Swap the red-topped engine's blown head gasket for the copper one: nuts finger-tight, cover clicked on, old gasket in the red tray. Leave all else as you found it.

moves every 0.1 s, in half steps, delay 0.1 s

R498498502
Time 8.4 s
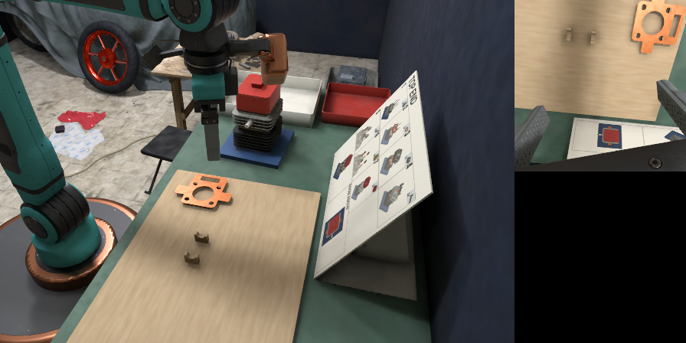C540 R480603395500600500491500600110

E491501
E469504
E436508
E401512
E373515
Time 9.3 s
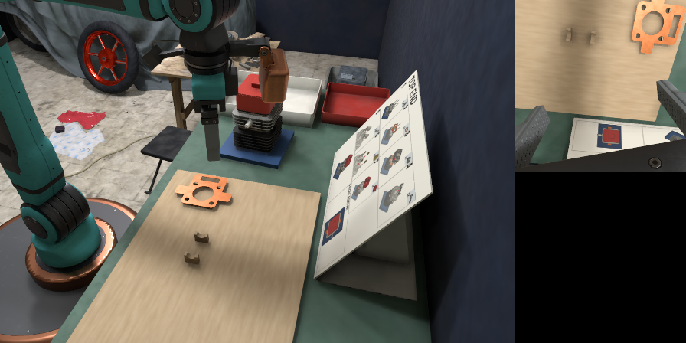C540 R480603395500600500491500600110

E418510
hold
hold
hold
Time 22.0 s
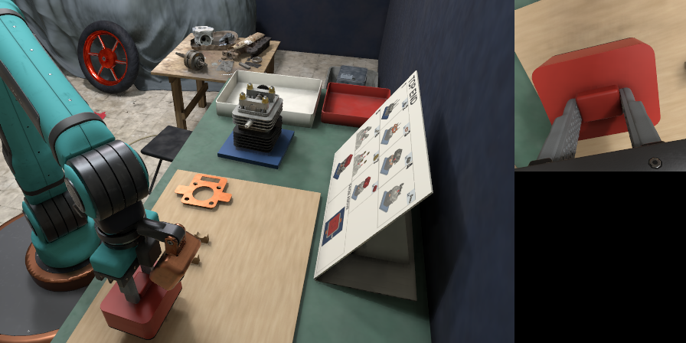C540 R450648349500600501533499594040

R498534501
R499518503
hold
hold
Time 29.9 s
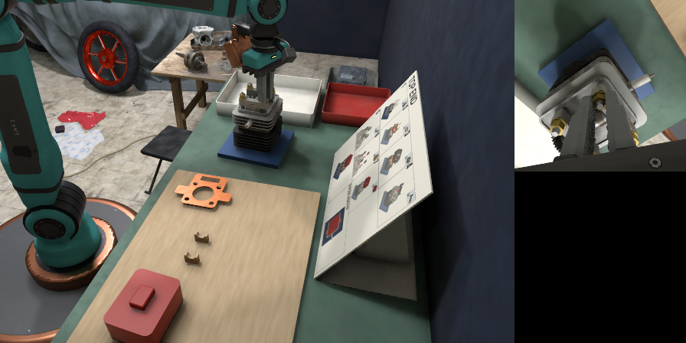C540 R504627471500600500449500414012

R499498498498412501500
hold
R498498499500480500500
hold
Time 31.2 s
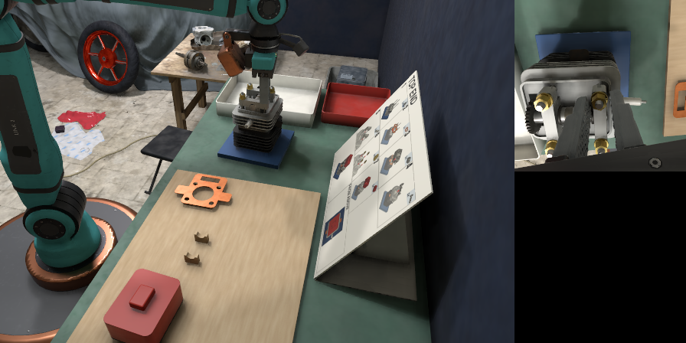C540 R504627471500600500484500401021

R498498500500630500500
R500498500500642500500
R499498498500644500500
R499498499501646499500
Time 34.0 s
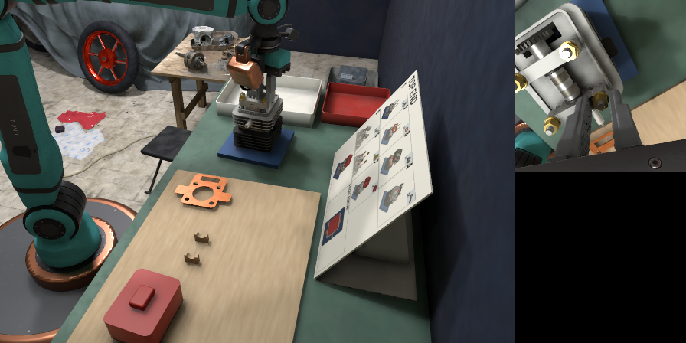C540 R504627471500600500579500439013

hold
R497496500500490500500
R497496500500450500500
R497496500500406500500
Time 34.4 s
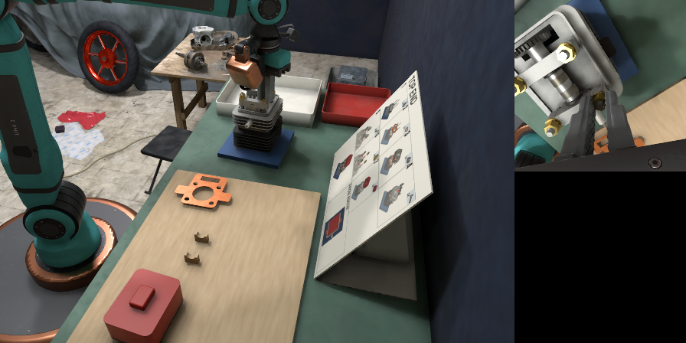C540 R504627471500600500579500439012

R497496499500374500500
R497496499500360500500
R498496501500356500500
R498496500500354500500
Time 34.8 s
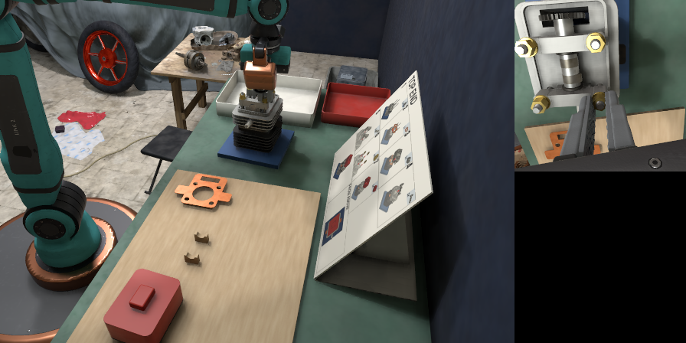C540 R504627471500600500600500502012

R496496500500354500500
R496496501500354500500
R496496500500354500500
R497496500500354500500
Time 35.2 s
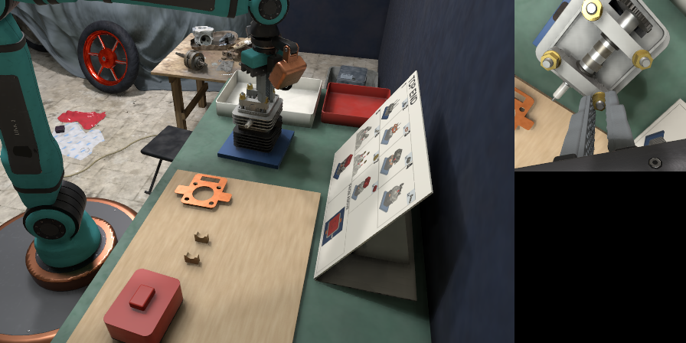C540 R505627471500600500567500574012

R497496500500354500500
R496496500500354500500
R496496499500354500500
R496496500500354500500
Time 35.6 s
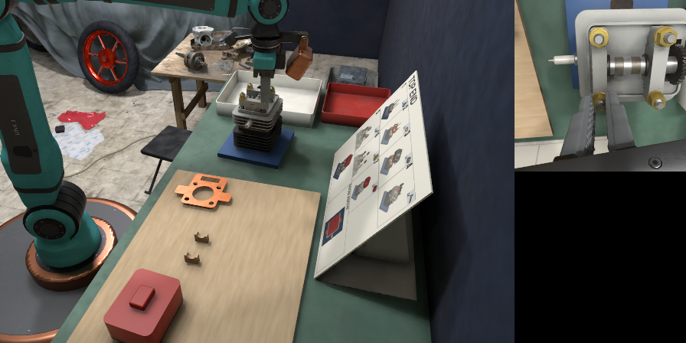C540 R505627471500600500502500600012

R496496499500354500500
R496496499499354502500
R496496499499354502500
R496496499499354501500
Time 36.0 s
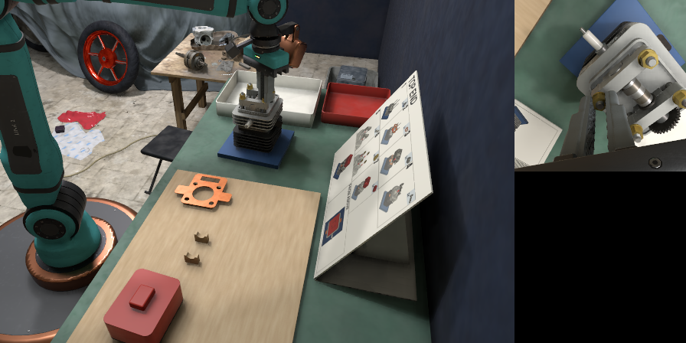C540 R505627471501600500429501570012

R496496498500354500500
R497496499501352502500
R498496498500354502500
R496496498498354502500
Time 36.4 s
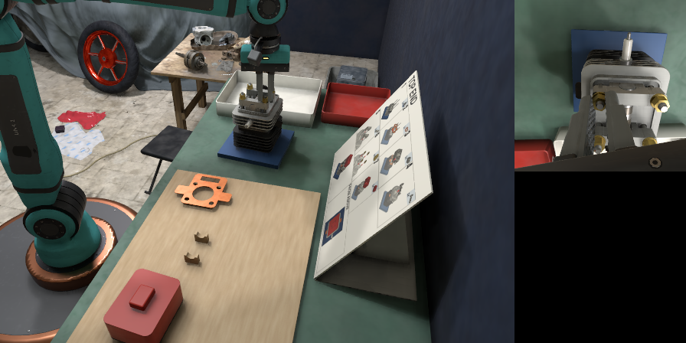C540 R504627471501600500401501486012

R496496499498354501500
R496496498497354501500
R498496499499362502500
R497496500499378501500
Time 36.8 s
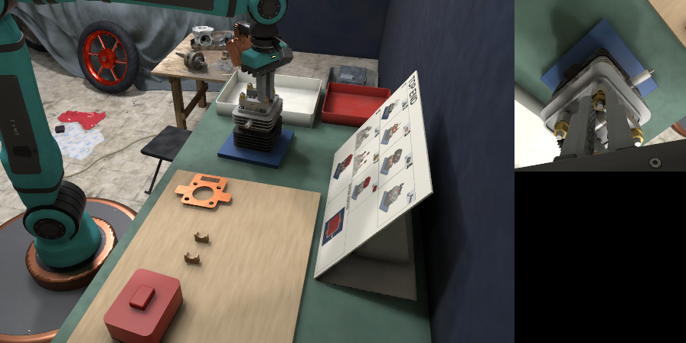C540 R504627471500600500434500425012

R497496499500414500500
R497496499500452500500
hold
hold
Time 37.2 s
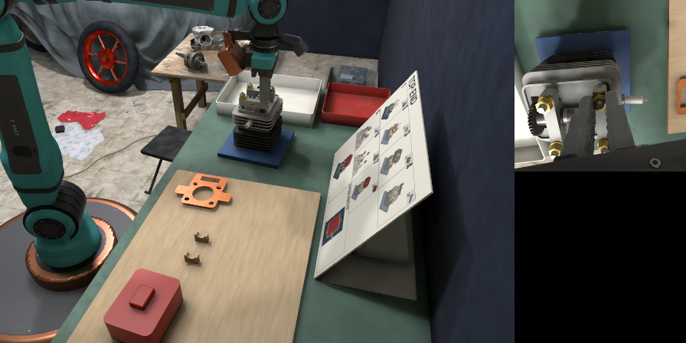C540 R504627471500600500484500401012

hold
hold
R498498498500500500514
R498498498500500500509
hold
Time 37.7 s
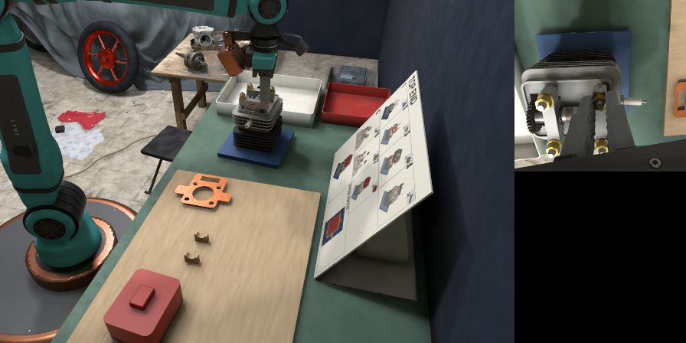C540 R504627471500600500486500401026

R498498500
R498498500500520500500
R498498500500562500500
R498498500500604500500
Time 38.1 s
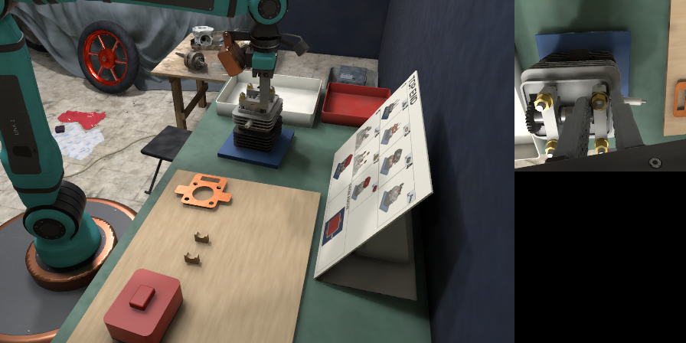C540 R504627471500600500481500402021

R498498500500632500500
R498498501500642500500
R497496499500646500500
R499496499500646500500
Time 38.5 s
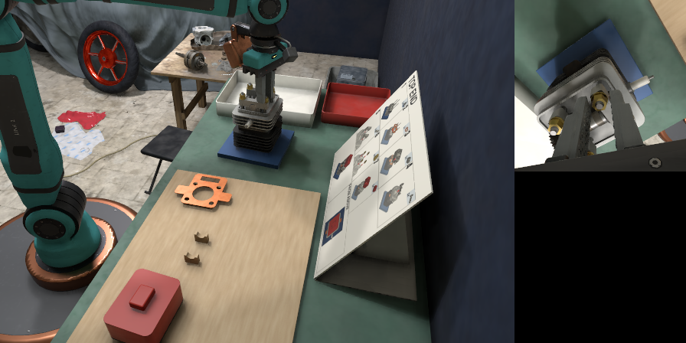C540 R504627471500600500422500437021

R498496499501646498500
R498498499501646498500
R498498500500646498500
R498498500500646500500
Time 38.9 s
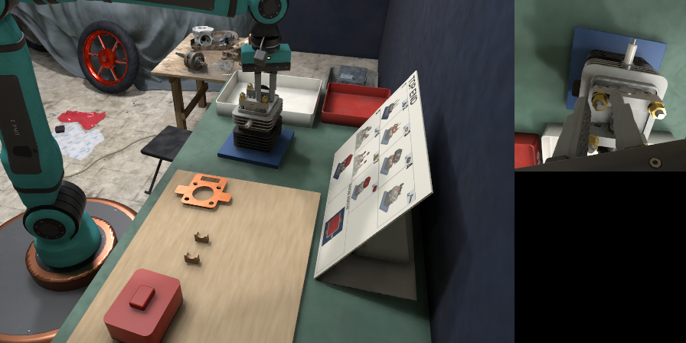C540 R504627471500600500401500514021

R498498500500646500500
R498498501500646500500
R497498500499646498500
R498498499498646499500
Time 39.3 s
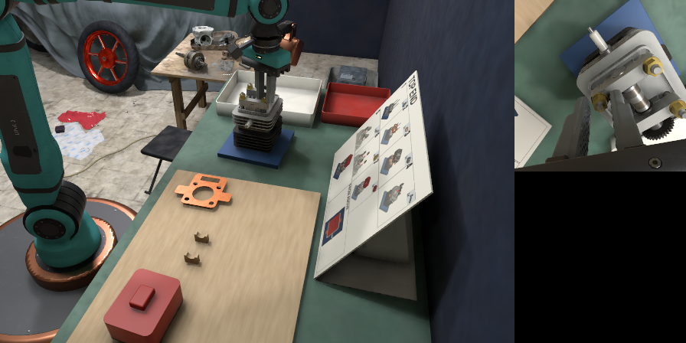C540 R504627471500600500434500575021

R498498499501646498500
R498498499501646498500
R498498500500646498500
R498496500500646500500
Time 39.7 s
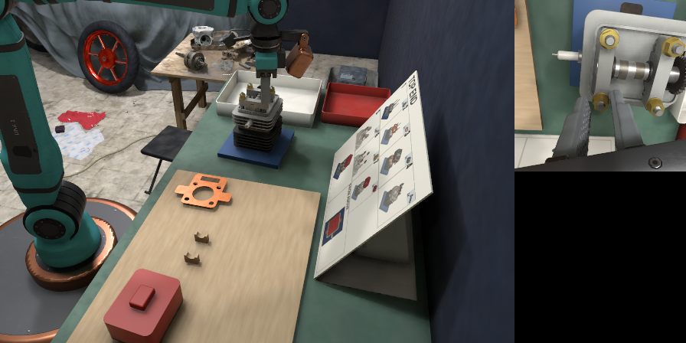C540 R504627471500600500509500600021

R498498501500646500500
R498498501500646500500
R497498500500646500500
R497498500500646500500
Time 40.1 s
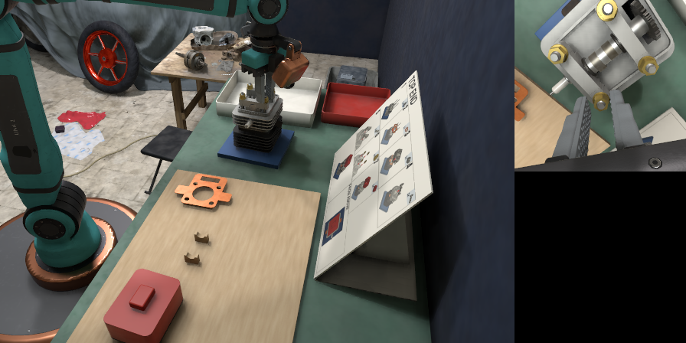C540 R504627471500600500584500554021

R498498499500648500500
R500498500500644500500
R500498500500634500500
R498498500500614500500
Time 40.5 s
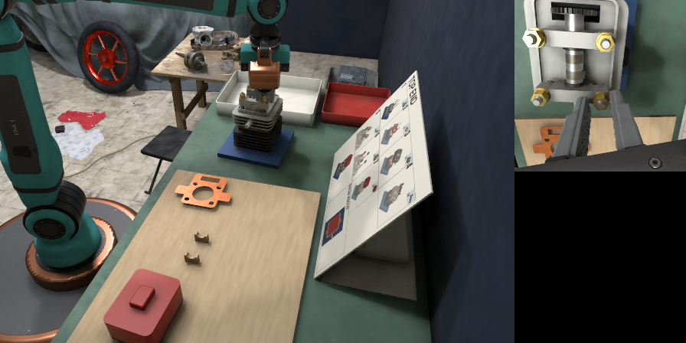C540 R504627471500600500597500476021

R497498499500574500500
R497496499500538500485
hold
hold
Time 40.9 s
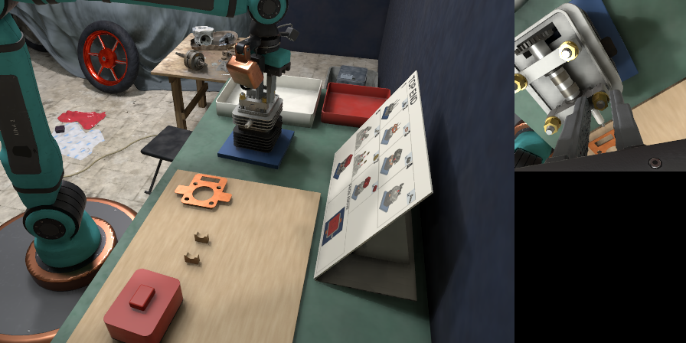C540 R504627471500600500579500439014

hold
R498498501500486500500
R498498501500446500500
R498496501500404500500
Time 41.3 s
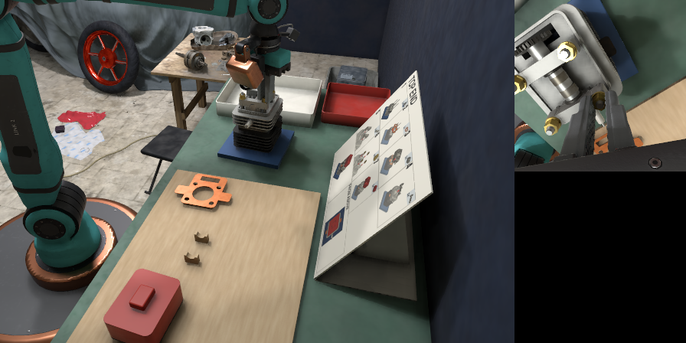C540 R504627471500600500581500441012

R498496501500372500500
R498496501500358500500
R498496501500354500500
R496496500500352500500
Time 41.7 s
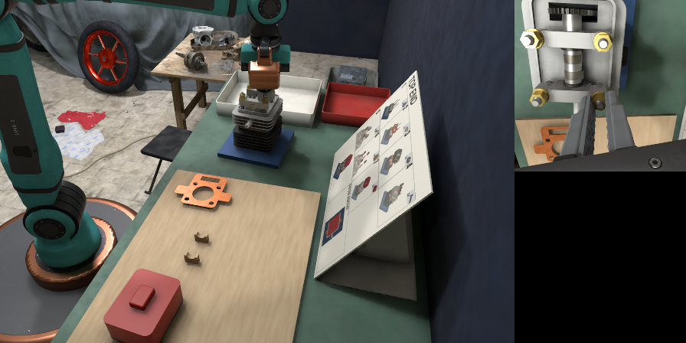C540 R504627471500600500600500504012

R496496501500352500500
R496496501500352500500
R496496500500352500500
R496496502500352500500
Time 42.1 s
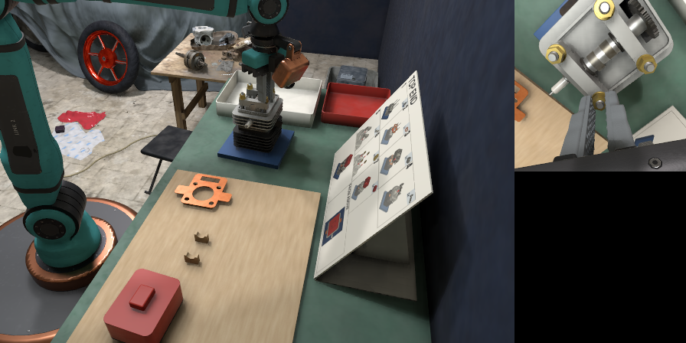C540 R505627471501600500558500582012

R496498501498352501500
R496498500498354501500
R496498499500354502500
R496498500500354502500
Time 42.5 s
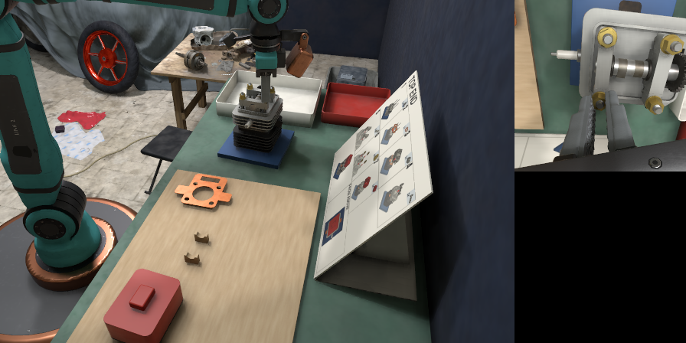C540 R505627471501600500481501598012

R496498499500352502500
R496498498499352502500
R496498499499352502500
R496498498499352501500
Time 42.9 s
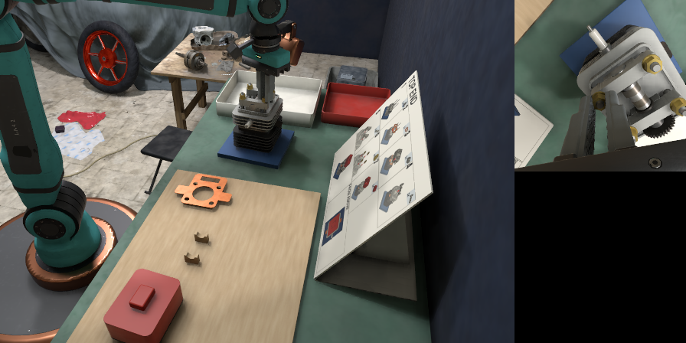C540 R505627471501600500421501561012

R496496498498352501500
R497496497499352503500
R496496499498352502500
R496496498500354502500
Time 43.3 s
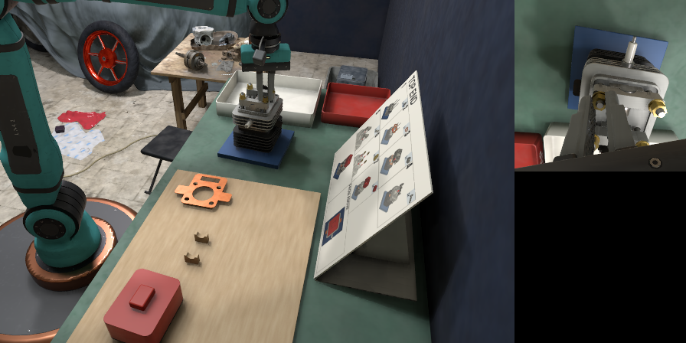C540 R504627471501600500403500475012

R497496497499354502500
R496496498499356502500
R497498498499364502500
R499498498500378500500
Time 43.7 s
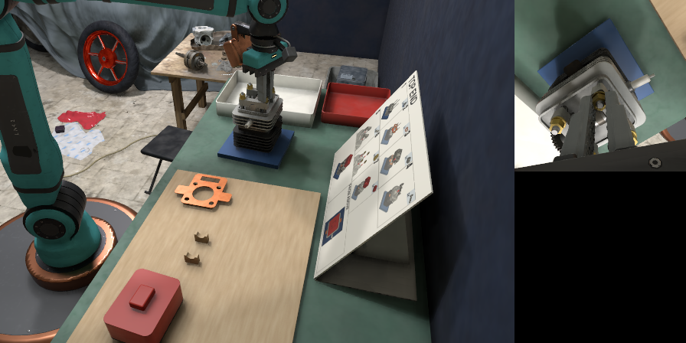C540 R504627471500600500451500413012

R499498498500416500500
hold
hold
hold
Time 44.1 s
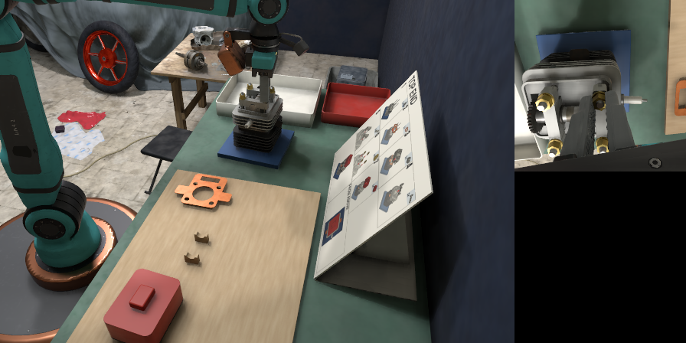C540 R504627471500600500485500401012

hold
hold
R498498498498500500514
R498498498498500500509
hold
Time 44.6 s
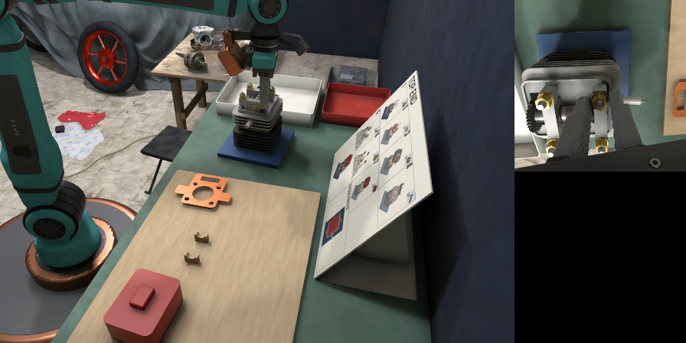C540 R504627471500600500486500401026

R498496500
R498496500500524498500
R498498500500568498500
R498498500500610498500
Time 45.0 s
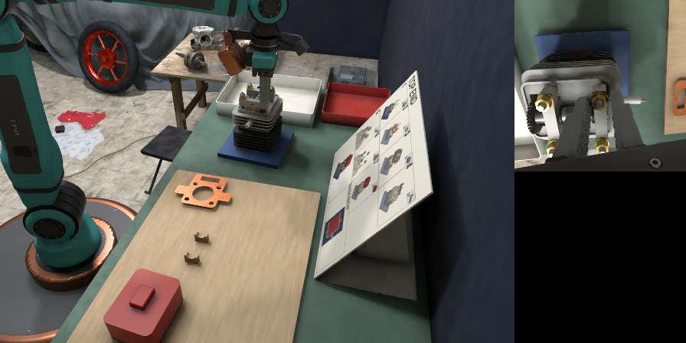C540 R504627471500600499480499402021

R498498501502634499500
R499498498502644499500
R499498498502646499500
R499498499500646500500
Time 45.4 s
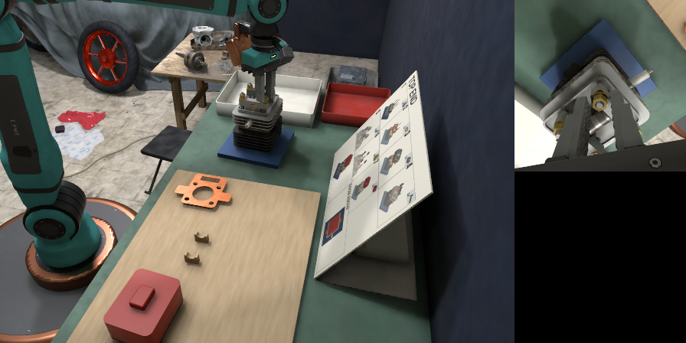C540 R504627471500600500421500439021

R497498501500646500500
R497498501500646500500
R498496500500646498500
R498496500500646498500
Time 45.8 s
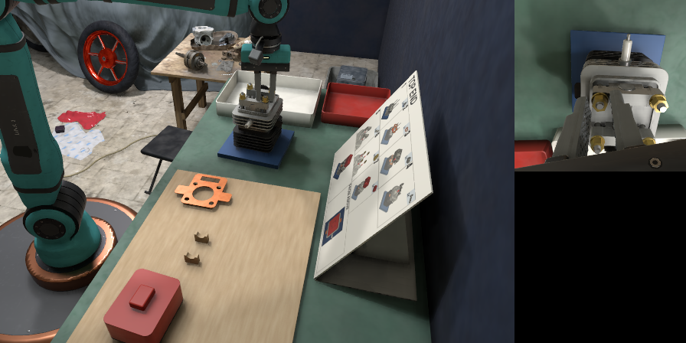C540 R504627471500600500403500526021

R498496499499646498500
R497498499502646499500
R497498500502646499500
R497498500501646498500
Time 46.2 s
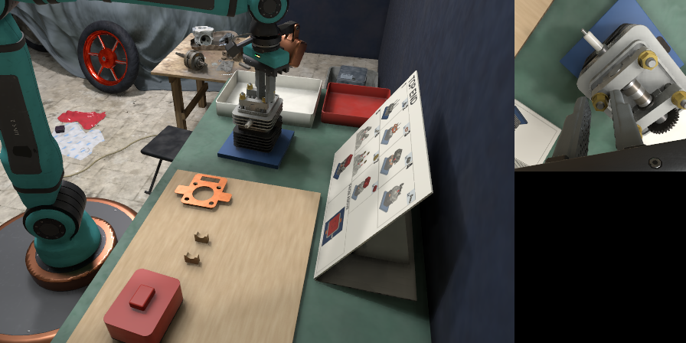C540 R504627471500600500444500583021

R497498501500646500500
R498498499500646500500
R500498500500646500500
R500498500500646500500
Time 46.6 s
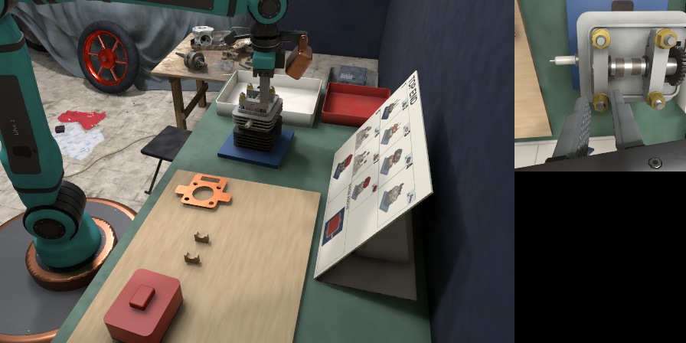C540 R504627471500600500521500598021

R498498501500646500500
R498498501500646500500
R497498500500646500500
R498498499500646500500
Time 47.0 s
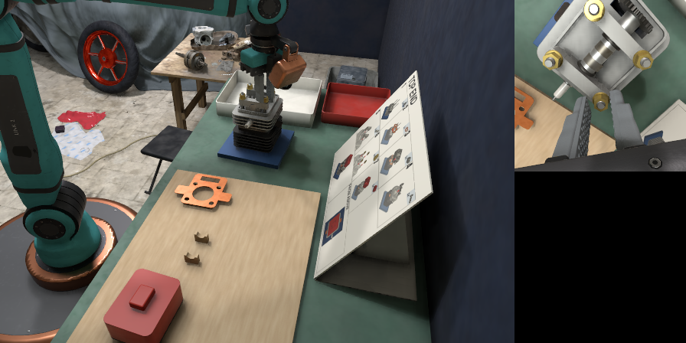C540 R504627471500600500590500543021

R498498499500646500500
R498498500500642500500
R498498500500632500500
R498498500500610500500
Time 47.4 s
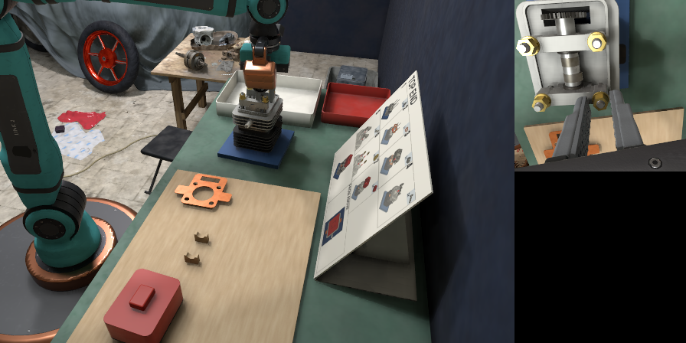C540 R504627471501600500597499474021

R498498501500572500500
R498498501500536500485
hold
hold
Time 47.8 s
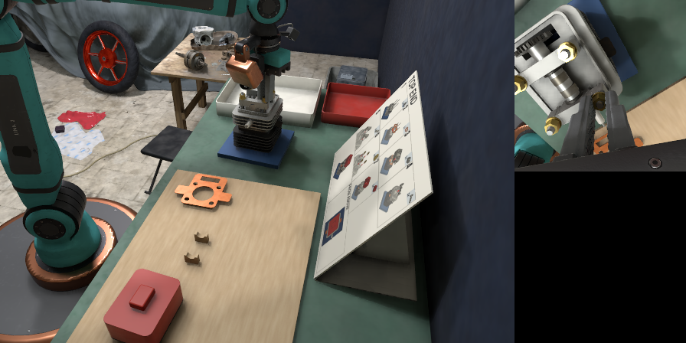C540 R504627471501600500579499438013

hold
R497496500501482502500
R497496500501442502500
R497496500498398501500
R497496499498370501500
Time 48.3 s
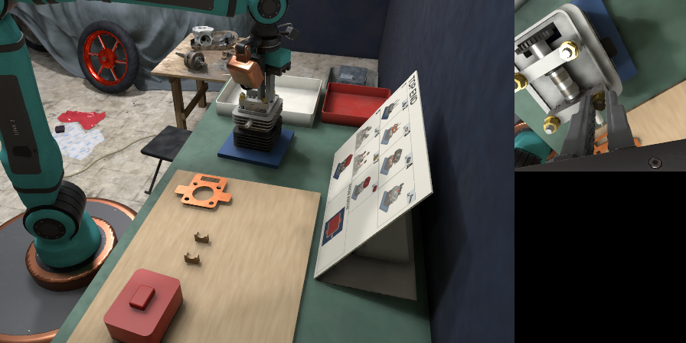C540 R504627471500600500584500445012

R497496499500358500500
R498496500500354500500
R498496500500354500500
R496496499500354500500
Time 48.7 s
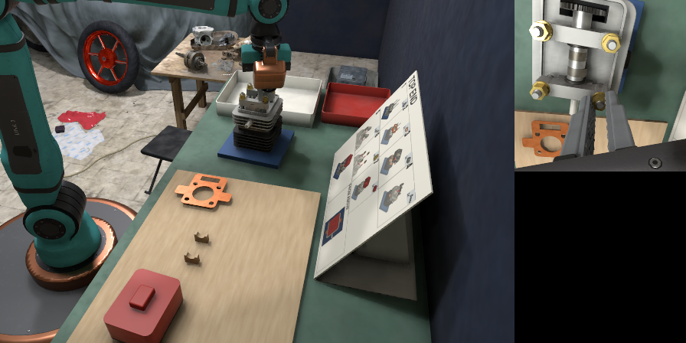C540 R504627471500600500596500527012

R496496500500354500500
R497496501500354500500
R497496500500354500500
R497496499500354500500
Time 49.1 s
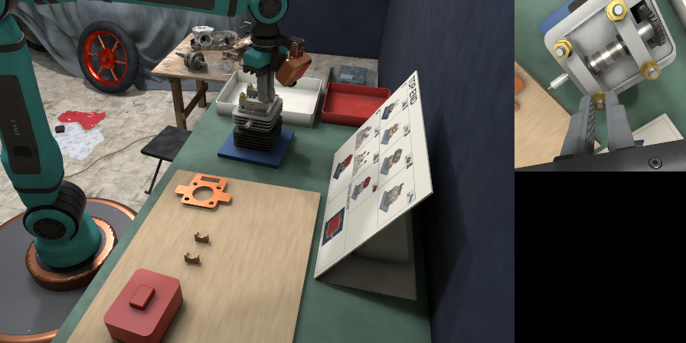C540 R505627471500600500556500583012

R496496500500354500500
R496496499500352500500
R496496500500352500500
R496496499500354500500
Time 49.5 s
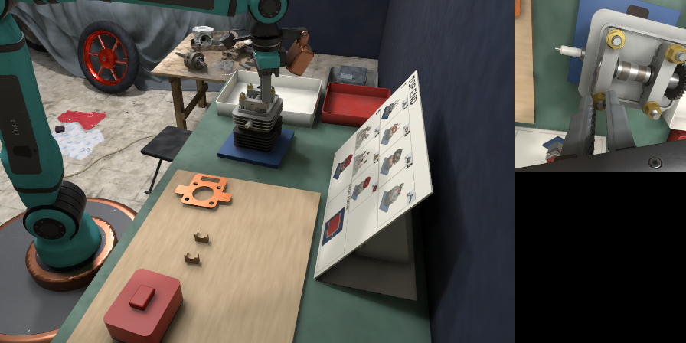C540 R505627471500600500478500598012

R496496498499354502500
R496496499499354502500
R496496498499354501500
R496496498500354500500
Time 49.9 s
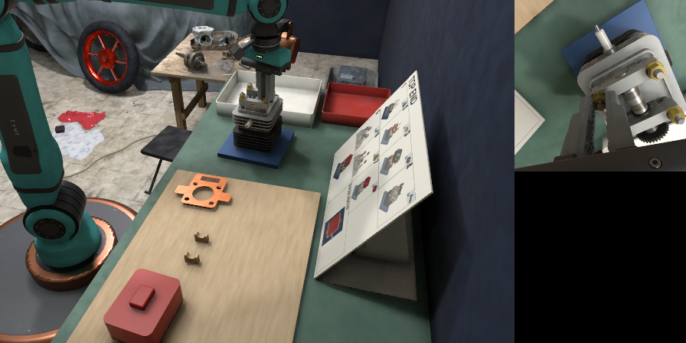C540 R504626471501600500414501551012

R497496499501354502500
R498496498498354502500
R496496498498354502500
R496496499498354499500
